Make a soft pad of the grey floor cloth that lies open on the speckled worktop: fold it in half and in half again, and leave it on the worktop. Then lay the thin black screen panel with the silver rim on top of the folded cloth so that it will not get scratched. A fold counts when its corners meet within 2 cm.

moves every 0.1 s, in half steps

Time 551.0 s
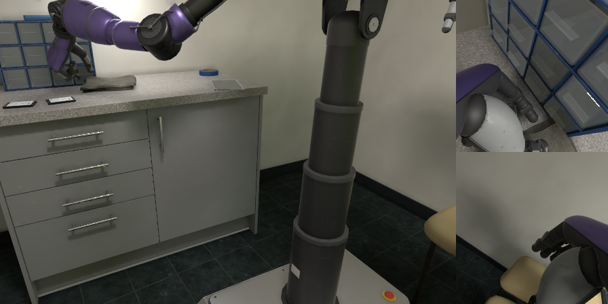C523 R714505560500600500589500546168t526481716i537682718m507683719r478684713l451681680e724488445 L332558637529572563590457508022t526452717i529384720m509424630r483430615l463431604e443515532

L516476485475522514500i501500500
L519476485475522514500
L523478487475522514500m499500500e501498489
L527480486475522514500e511516501
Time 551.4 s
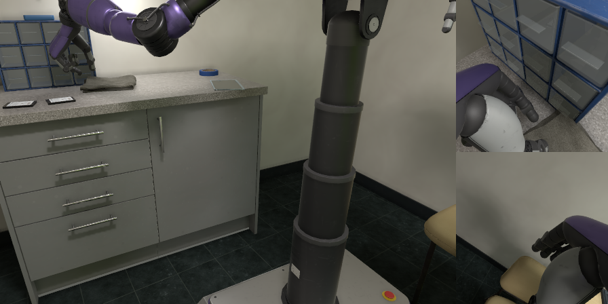C523 R714505560500600500589500546168t526481716i537682718m507683719r478684713l451681680e724488445 L337554633526586543596470502022t526452717i531384720m508424630r483430615l463431604e441512527

L531482488477520516500m499500500e518526504
L535482486476520518500i501500500m498500500e520526500
L536482487475520517500e517516492
L537484489477520516500e514514495
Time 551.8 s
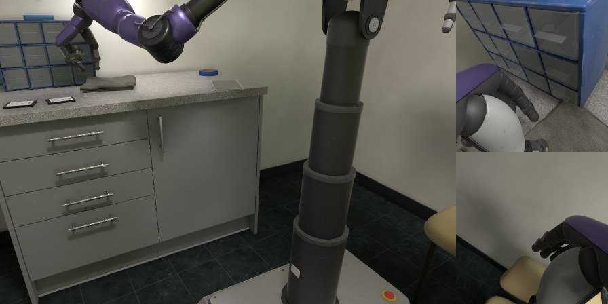C523 R715505560500600500589500546168t526481716i537682718m507683719r478684713l451681680e724488445 L344550628515596523599486493022t526452717i532384720m506424630r483430615l463431604e445517526

L536486487475520514500m498500500e514518499
L536488487475518514500i500499500e511512491
L533488490477516513500e505502486
L527490489480514510500i500499500m498500500e506506495
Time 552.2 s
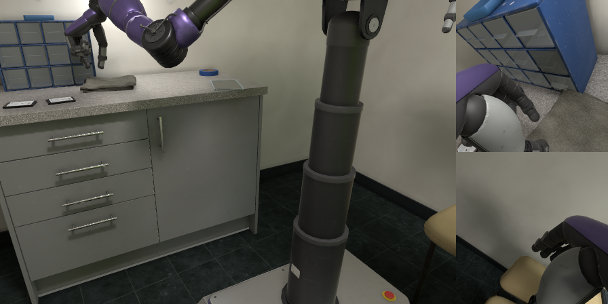C523 R715505560500600500589500546168t526481716i537682718m507683719r478684713l451681680e724488445 L351547624501600505599500483022t526452717i534384720m505424630r483430615l463431604e449520523

L514496492490510503500i501500500e506506505
Lm498500500
hold
hold
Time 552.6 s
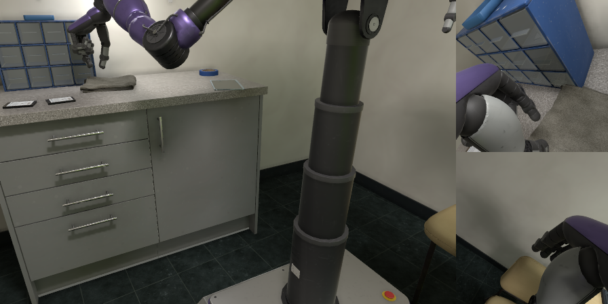C523 R715505560500600500589500546168t526481716i537682718m507683719r478684713l451681680e724488445 L353546623499600500598501479022t526452717i536384720m504424630r483429615l463431604e450520523

L498498501
R499490498e504492495 L500490500e499496506
R499478498e504480495 L499480498e501484504
R496462498e502466496 L496466498e501470504
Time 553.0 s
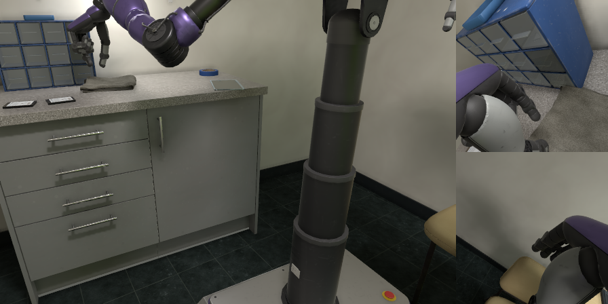C523 R715504560500600500589500546168t526481716i537682718m507683719r478684713l451681680e724486445 L354545623500600500598500479022t526452717i536384720m504424630r483429615l463431604e449518523

R496452498e500458500 L496456498e499460506
R496446498e500456500 L497450500e498458507
R497450500e500458500 L497452500e498460507
R497460500e500462497 L499460498e501464504
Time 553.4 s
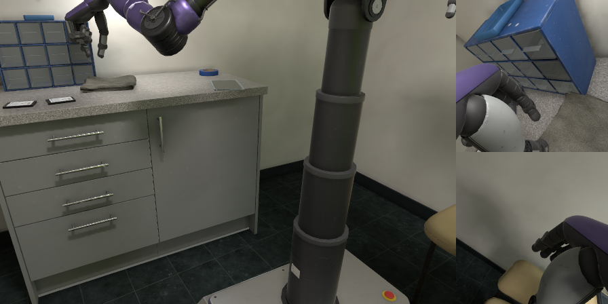C523 R714492560500600500589500546168t526481716i537682718m507683719r478684713l451681680e724476446 L353533623500600500598500479022t526452717i536384720m504424630r483429615l463431604e449509523

R498462497e501464494 L499464498e502464503
R498458497e501462494 L497462500e502464506
R498456497e501460494 L497460500e502462506
R498456497e502458496 L497458500e501460504
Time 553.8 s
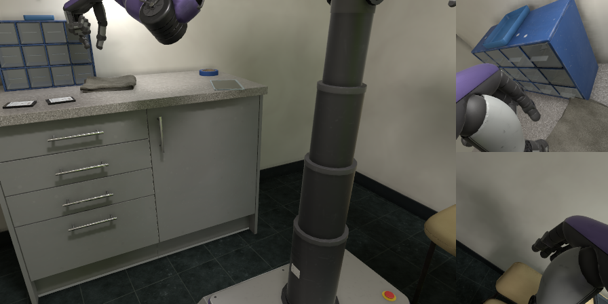C523 R715484560500600500589500546168t526481716i537682718m507683719r478684713l451681680e723467446 L354524623500600500598500479022t526452717i536384720m504424630r483429615l463431604e449500523

R498458497e502460496 L497460500e501462504
R498460497e502462496 L496462498e502466506
R496462498e501464494 L498464497e504468505
R496468498e499466493 L497470500e506468505
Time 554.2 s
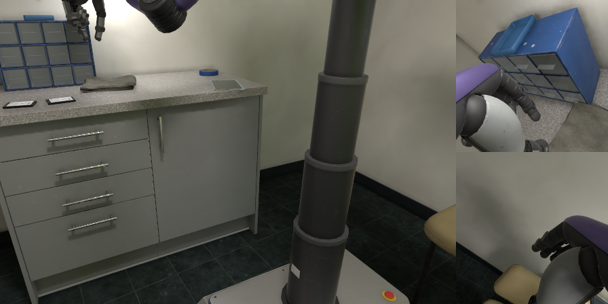C523 R715475560500600500589500546168t526481716i537682718m507683719r478684713l451681680e723459446 L353516623500600500598500479022t526452717i536384720m504424630r483429615l463431604e449491524

R496482498e501478492 L497484500e506480505
hold
hold
hold
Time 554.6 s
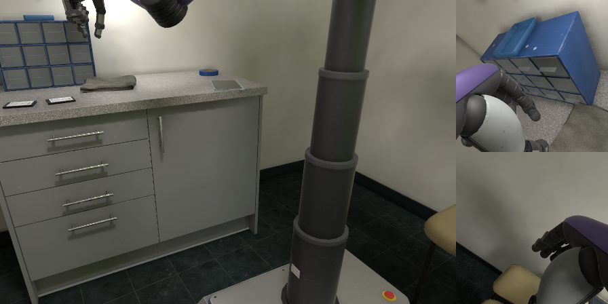C523 R715473560500600500589500546168t526481716i537682718m507683719r478684713l451681680e723456445 L353514623500600500598500479022t526452717i536384720m504424630r483429615l463431604e449488524

R497494500
hold
Lt500502501i501497501m498500501
Lt500516503i504482503m497499515
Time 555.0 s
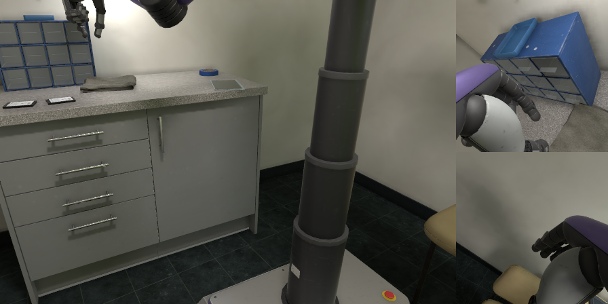C523 R715473560500600500589500546168t526481716i537682718m507683719r478684713l451681680e723456445 L353514623500600500598500479022t526453718i536384720m503424630r483429615l463431604e449488524

Lt500534504i506463504m498482553
Lt500552500i509450500m502437580
Lt501549496i507459497m498406568
Lt501532495i503477496m499418532
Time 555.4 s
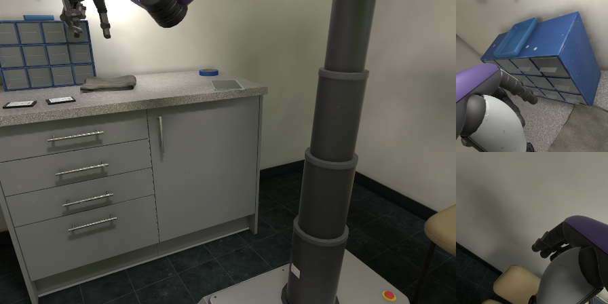C523 R715473560500600500589500546168t526481716i537682718m507683719r478684713l451681680e723456445 L353514623500600500598500479131t526505719i546330722m501365713r483430616l463431604e449488524

Li499487497m503460505
Li498493498m504482500
Li498495499m505492500
Li498499500m504494500
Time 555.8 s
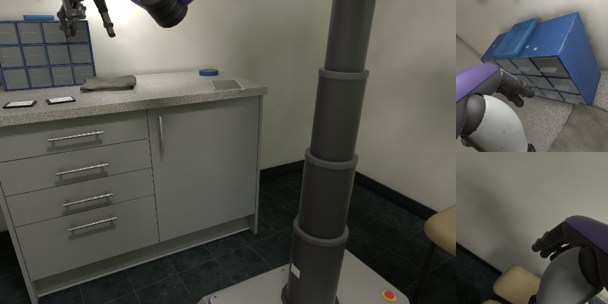C523 R715473560500600500589500546168t526481716i537682718m507683719r478684713l451681680e723456445 L353514623500600500598500479168t527519716i545317718m507319720r483430616l463431604e449488524

Lm502498500
L506504501500504500500t500490502i499505501m501508500
L521510501500512500500i499507501m501510500
L537518502500520500500m501505500
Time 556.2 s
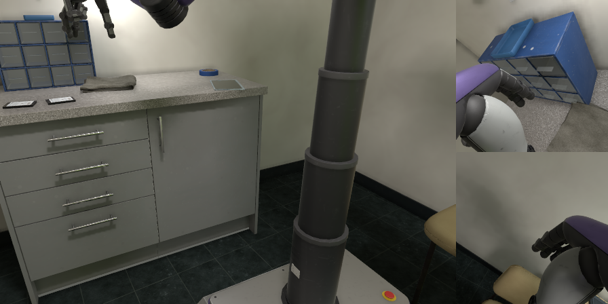C523 R715473560500600500589500546168t526481716i537682718m507683719r478684713l451681680e723456445 L355514624500600500597500476165t527513718i543322719m509322719r483430616l463431604e450489522

L548524503500528500500i499504500m501503500
L558528503500532497500t500499500i499500500r500500499
L562530505500534497500t500500499i499502500m501502500r499500500
L562532505502534496500t500498500r500500499e543530477
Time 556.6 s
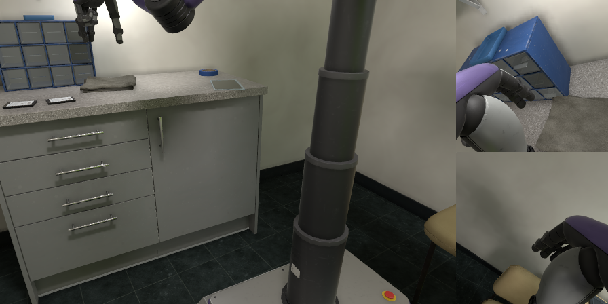C523 R715473560500600500589500546168t526481716i537682718m507683719r478684713l451681680e723456445 L368520625498600499588501453155t527508718i542326720m510327719r483430615l463431604e457492513

L563530507502534496500t499501500r500500501e558552503
L563528507502534496500e566564523
L563530507502532496500e569564533
L562528505501532494500e568560539
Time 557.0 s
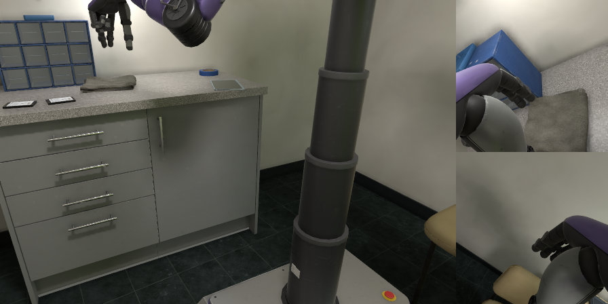C523 R715473560500600500589500546168t526481716i537682718m507683719r478684713l451681680e723456445 L383526626498600500572501431156t526509718i542328720m511327719r483430616l463431604e470504514

L562526505499534496500e564556544
L563526507498534497500e562552548
L563528507498534497500e562548553
L563524507498534497500e560544557
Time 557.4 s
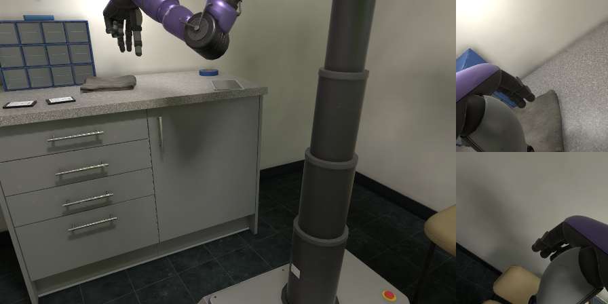C523 R715473560500600500589500546168t526481716i537682718m507683719r478684713l451681680e723456445 L397532627498600501551502414156t526509718i542328720m511327719r483430616l463431604e484515522

L563524507498532494500e552536551
L563522507496532495500e543528543
L562522505496534495500e539524541
L562520505496534495500e532516525
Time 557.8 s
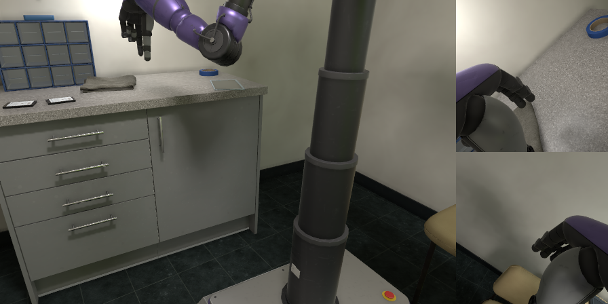C523 R715473560500600500589500546168t526481716i537682718m507683719r478684713l451681680e723456445 L412537629498600501527502404156t526509718i542328720m511327719r483430616l463431604e495521529

L562520505496534495500e529512521
L563520507498534494500e532514528
L563520507498534494500e527514522
L562518505499534496500e527512522
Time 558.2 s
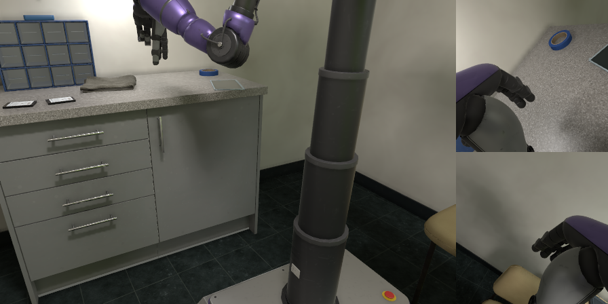C523 R715473560500600500589500546168t526481716i537682718m507683719r478684713l451681680e723456445 L426541630498600501501501400156t526509718i542328720m511327719r483430616l463431604e500523531

L562516505499534496500e525510519
L563514507498534494500e524510524
L563514507496534495500e523510523
L563514507499534496500e518508514
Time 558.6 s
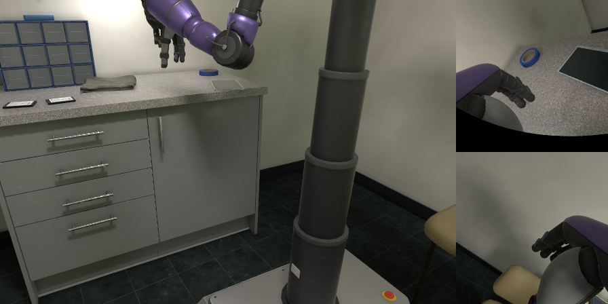C523 R715473560500600500589500546168t526481716i537682718m507683719r478684713l451681680e723456445 L441544632498600501475500403156t526509718i542328720m511327719r483430616l463431604e504525534

L562514505499534496500e520510520
L564512504498534494500e520508522
L562508505498534494500e514504515
L563506507499534496500e509502508
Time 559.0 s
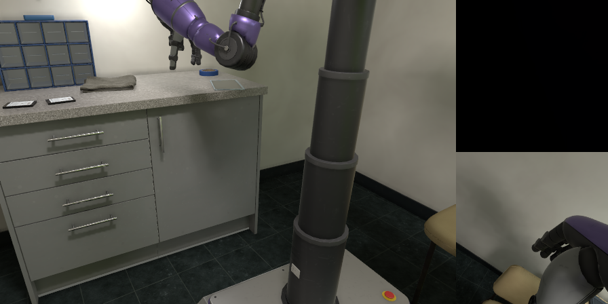C523 R715473560500600500589500546168t526481716i537682718m507683719r478684713l451681680e723456445 L455547633499600500450500413156t526509718i542328720m511327719r483430616l463431604e507526535

L562506505499534496500e508504507
L564504504499534496500e507504509
L563504507499534496500e507504512
L563504507499534496500e507502515
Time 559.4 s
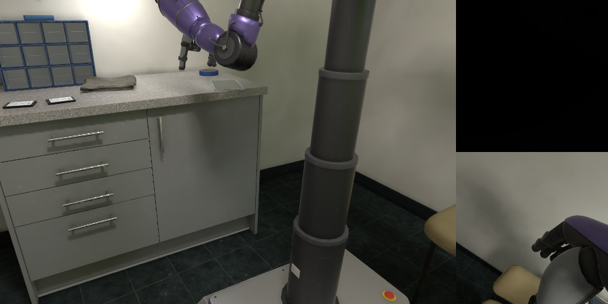C523 R715473560500600500589500546168t526481716i537682718m507683719r478684713l451681680e723456445 L470548634498600500429499430156t526509718i542328720m511327719r483430616l463431604e506526535

L563504507499534493500e507502515
L562504505501534494500e492498503
L562506505501534494500e474492490
L562506505501534494500e466488489
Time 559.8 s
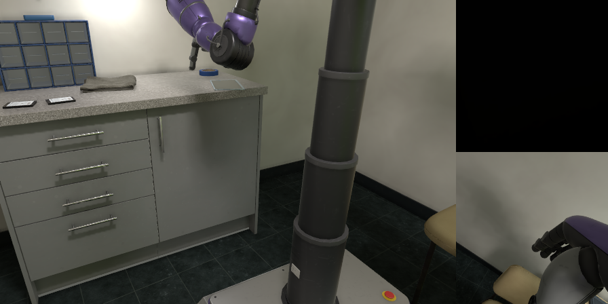C523 R715473560500600500589500546168t526481716i537682718m507683719r478684713l451681680e723456445 L484549636498600500413498451156t526509718i542328720m511327719r483430616l463431604e502524533

L562506505501532494500e453482488
L559506505502532493500e442476487
L558504503502530493500e434470490
L548502503504526492500e439470497
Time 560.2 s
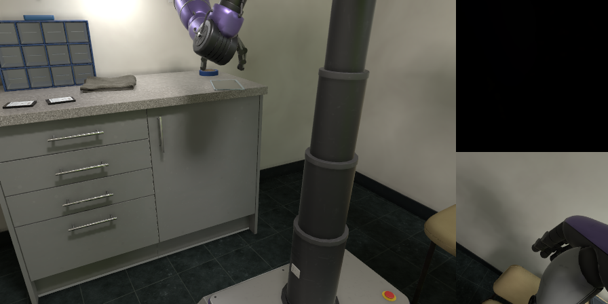C523 R715473560500600500589500546168t526481716i537682718m507683719r478684713l451681680e723456445 L498551637497600498403497475156t526509718i542328720m511327719r483430616l463431604e487518530

L537502502504520492500e450474501
L522502498503512490500e471484502
L507502499e494498505
hold
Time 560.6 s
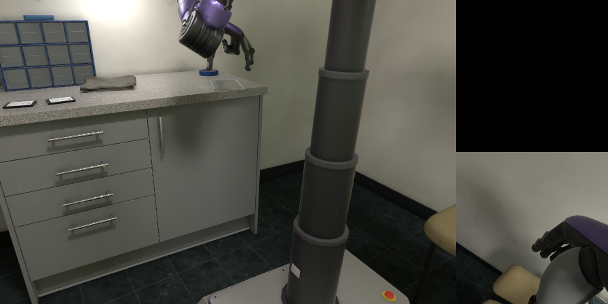C523 R715473560500600500589500546168t526481716i537682718m507683719r478684713l451681680e723456445 L504551638499600499401499486155t526509718i542328720m511327719r483430616l463431604e477512529

hold
hold
hold
hold
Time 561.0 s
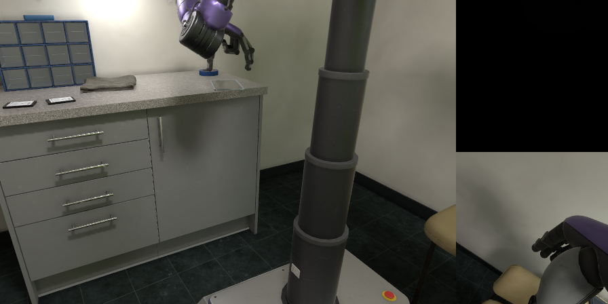C523 R715473560500600500589500546168t526481716i537682718m507683719r478684713l451681680e723456445 L504551638501600500401501485155t526509718i542328720m511327719r483430616l463431604e478513528

L499498498
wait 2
L499500498
hold
L499504498
L497522500e493496501
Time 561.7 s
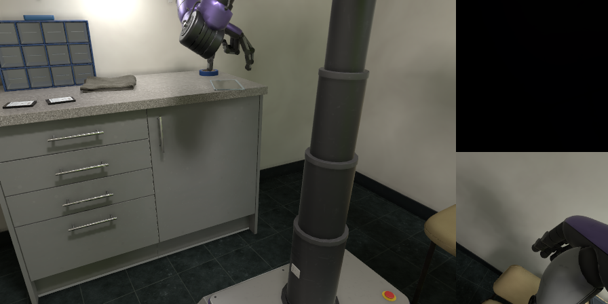C523 R715473560500600500589500546168t526481716i537682718m507683719r478684713l451681680e723456445 L505551638501600499401501485155t526509718i542328720m511327719r483430616l463431604e478513528

L497546500e476482488
L497566500502500499500e464474483
L497574500504500499500e481486485
L496566498
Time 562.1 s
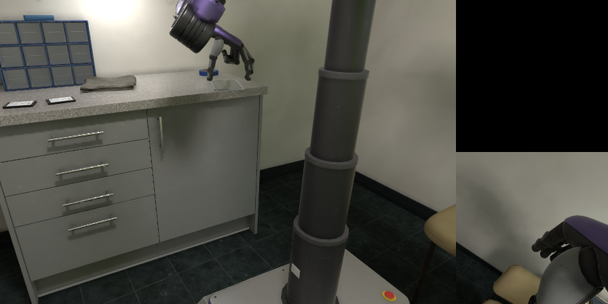C523 R715473560500600500589500546168t526481716i537682718m507683719r478684713l451681680e723456445 L504563638500600498401500485155t526509718i542328720m511327719r483430616l463431604e471507524

L498548497
L499524498
hold
hold
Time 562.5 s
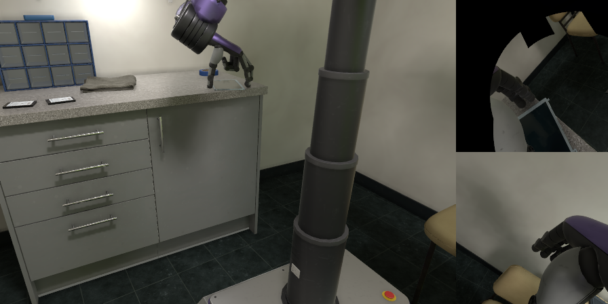C523 R715473560500600500589500546168t526481716i537682718m507683719r478684713l451681680e723456445 L504571638501600500401501485155t526509718i542328720m511327719r483430616l463431604e473508522

Lt500499500m500502500r500500499
Lt500495501i500502500m500504500r500499496l500500497
L499502498t500493501i500503500m500505500r500500495l501499495
L499504498r500500495
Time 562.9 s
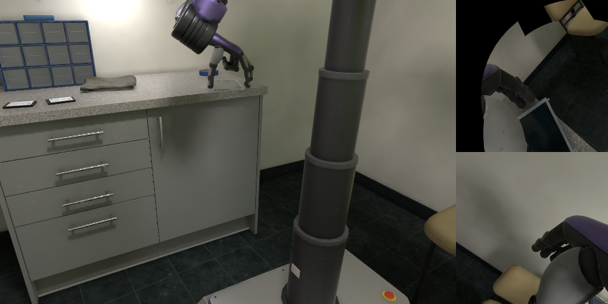C523 R715473560500600500589500546168t526481716i537682718m507683719r478684713l451681680e723456445 L504571638501600501401501485150t526505719i541330720m511329719r483429613l463431601e473508522

L497506500t500496500i500502500m500503500r500500495l502499496
Lt500496500i500502500m500504500r500499495l501499496
Lr500499495l501499496
Lt500495501i500502501m500504501r499499495l500499496
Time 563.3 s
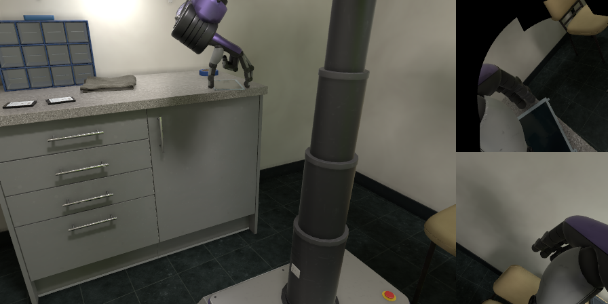C523 R715473560500600500589500546168t526481716i537682718m507683719r478684713l451681680e723456445 L504571638501600501401501485146t526504718i541333720m511331719r483429606l463430596e473508522

Lt500495501m500505501r499499495l500499496
Li500502500r499499495l500499496
hold
Lt500497500i500500499m500503500r500498498l500499499
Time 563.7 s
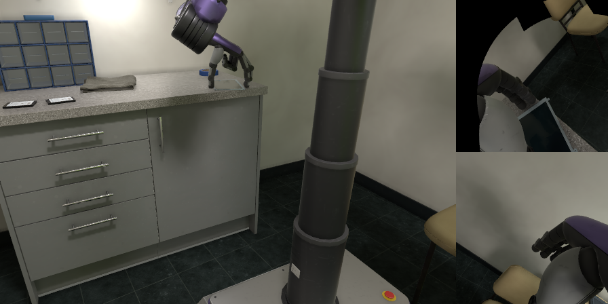C523 R715473560500600500589500546168t526481716i537682718m507683719r478684713l451681680e723456445 L504571638501600501401501485143t526503719i541335720m511332719r482428600l462428591e473508522

L498504497
Lr500498501l501500501
Lt500495500i500501500m500503500r499499500l501500500
L497506500m500504500r499498499
Lt500495500i500502500r499498497l500499498
Lt500494500i500503500m500504500
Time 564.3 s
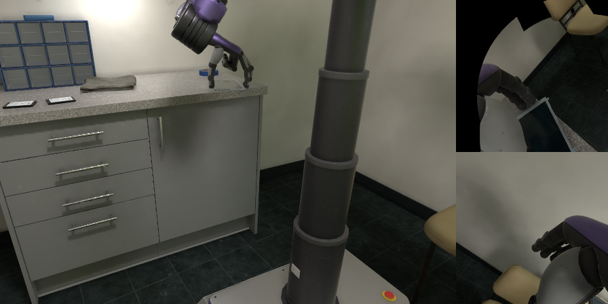C523 R715473560500600500589500546168t526481716i537682718m507683719r478684713l451681680e723456445 L504571638501600501401501485139t526500718i541336720m511335719r482425599l461427590e473508522

Lt500495500i500502500r500500499l501500500
Li500502500m500504500r500501501l501501501
L499504496499498498500t500495501i500502500m500505501r500501502l501501502
L509504483499492498500
L518504468500486500500e513498465
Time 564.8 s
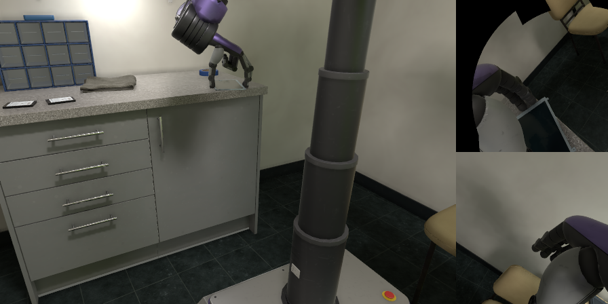C523 R715473560500600500589500546168t526481716i537682718m507683719r478684713l451681680e723456445 L505571637501600500402501483133t525498718i541339720m511339719r482426601l462428591e474508520

L524504459500484500500e499484450
L523504457499482498500t501496500i500502500r500500501l501501501e492476448
L524504459500484497500m500501500e494474449
L522504460500484497500i500502500e492472451
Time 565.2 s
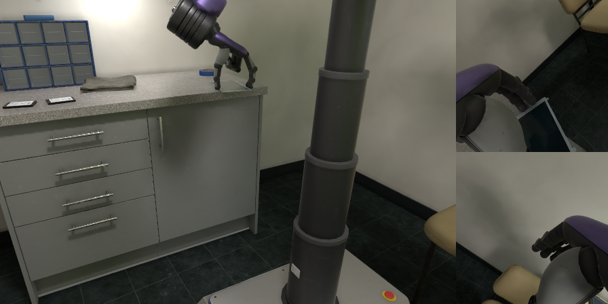C523 R715473560500600500589500546168t526481716i537682718m507683719r478684713l451681680e723456445 L511571629500600500405500469130t526496718i541339719m511340719r482426602l462428592e472502506

L524502459500484497500t500496500i500503500m500502500e492472453
L524502459500484497500t501496500m501503500e493472455
L522502460500484497500t501496500e494472459
L520500464500486497500t501496500i500503500m500503500e494474466
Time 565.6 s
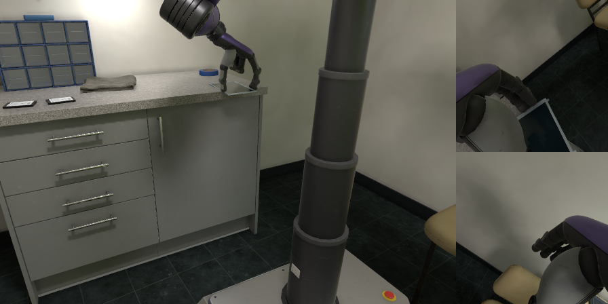C523 R715473560500600500589500546168t526481716i537682718m507683719r478684713l451681680e723456445 L516571621499600500410499457124t526492718i541342719m511343719r482426602l462429592e470494493

L511500479500492497500t500496500i500503500m500503500e496488485
Lt500496500i500503500m500504500
L498502497t500496500i500503500m500504500
Lm500501500
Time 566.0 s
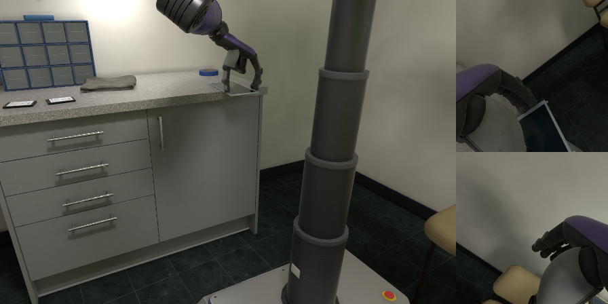C523 R715473560500600500589500546168t526481716i537682718m507683719r478684713l451681680e723456445 L518571618500600500411500454117t526489718i541345719m511346719r482426602l462429592e469491489

L499502498500500497500t500499500i500501500
L499498498500500497500t500502500i500498500m500498500r500501503l501501503e491504517
L498496497499500496500t500504500i500497500m500497501r500504506l501502507e478494520
L496496498t500512500i500489500m500490501r500505508l500502505e476492521
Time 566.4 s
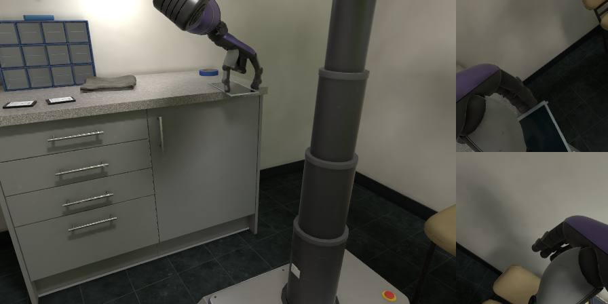C523 R715473560500600500589500546168t526481716i537682718m507683719r478684713l451681680e723456445 L518570618502600500411501454119t526489718i541345719m511344719r483428605l462430596e466489490

L494496499t500506500i500497500m500497500r500504507e479492519
Lt500513500i500491500m500491500r500500504l501500503e488500517
Lt500513499i500492500m500492500r500499503l501500503
Lt501514499r500499503l501500503
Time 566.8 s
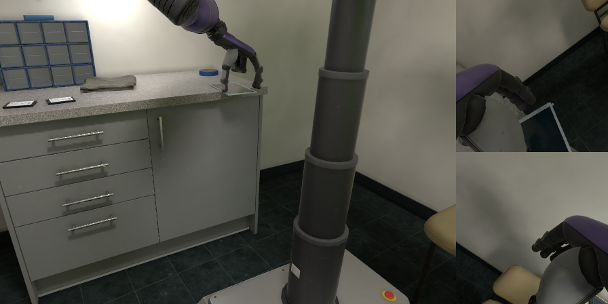C523 R715473560500600500589500546168t526481716i537682718m507683719r478684713l451681680e723456445 L518570618502600500411502454144t526504718i541333720m511334720r483431612l462431600e463486490

Lt501509499r500499503l500500503
Lt500503500
Lt500498501i500497500m500497500l501501502
L499500498t500496501
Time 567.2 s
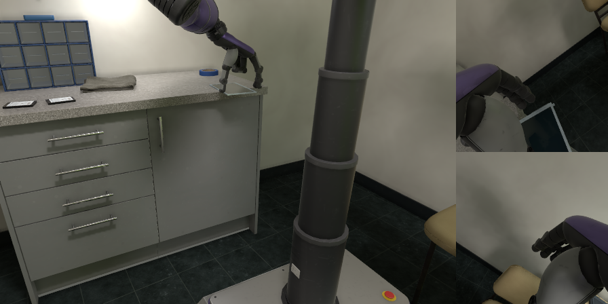C523 R715473560500600500589500546168t526481716i537682718m507683719r478684713l451681680e723456445 L518570618502600500411502454156t527512717i541330720m511330720r483430615l462431603e463486490

Lt500497500
hold
Lt499499500
hold
hold
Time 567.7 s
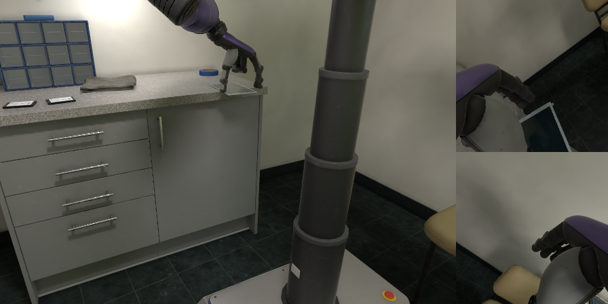C523 R715473560500600500589500546168t526481716i537682718m507683719r478684713l451681680e723456445 L518570618502600500411502454155t526509718i541328720m511328720r483430615l463432604e463486490

L497506500e492506519
L496512498e483500521
L494516499t500499500e482498522
L496516498e483498521
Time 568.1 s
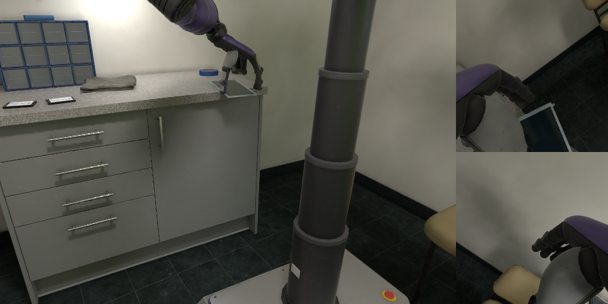C523 R715473560500600500589500546168t526481716i537682718m507683719r478684713l451681680e723456445 L518572618502600500411501454155t526509718i541328720m511328720r483430615l463432604e460484492

L496514498e483496521
L496512498e485498519
L496506498e492504516
hold
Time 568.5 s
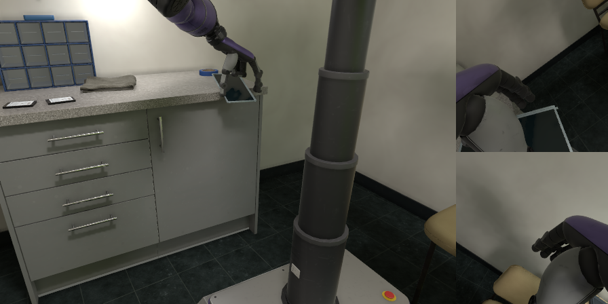C523 R715473560500600500589500546168t526481716i537682718m507683719r478684713l451681680e723456445 L518575618502600499411501454154t526508718i541328720m511328720r483430615l463432604e456481493

hold
hold
hold
hold
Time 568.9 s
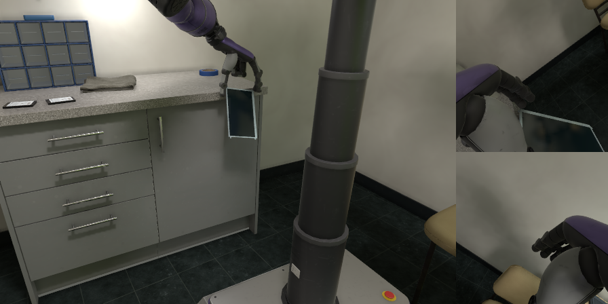C523 R715473560500600500589500546168t526481716i537682718m507683719r478684713l451681680e723456445 L517575618502600500411502454154t526508718i541328720m511328720r483430615l463432604e456481493

hold
hold
hold
hold
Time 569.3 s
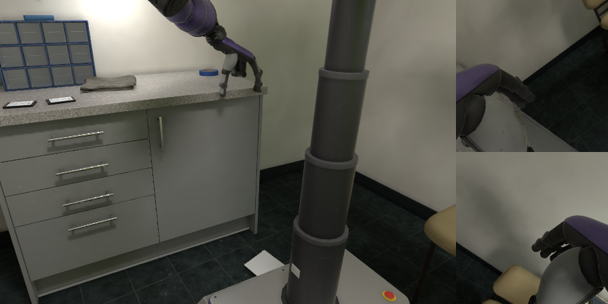C523 R715473560500600500589500546168t526481716i537682718m507683719r478684713l451681680e723456445 L517575618502600500411502454154t526508718i541328720m511328720r483430615l463432604e456481493

hold
hold
hold
hold
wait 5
